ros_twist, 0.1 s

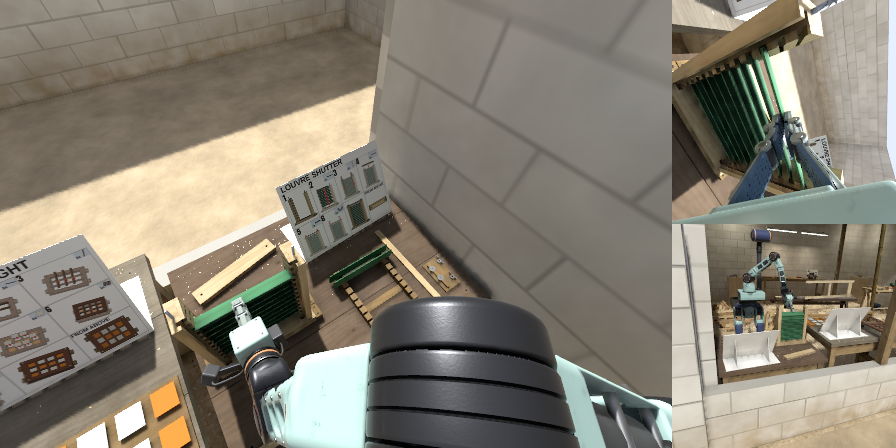R 547 314 311, 87 -1 -50, 50 0 87, 4. Base. Camera 225 285 948, 50 -34 -79, -55 -83 1

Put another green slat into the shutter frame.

twist: {linear: {x: 0.035, y: -0.003, z: -0.019}, angular: {x: 0.00, y: 0.00, z: 0.00}}
gripper: {position: 0.000}
cmd_vel: {linear: {x: 0.000, y: 0.000}, angular: {z: 0.00}}
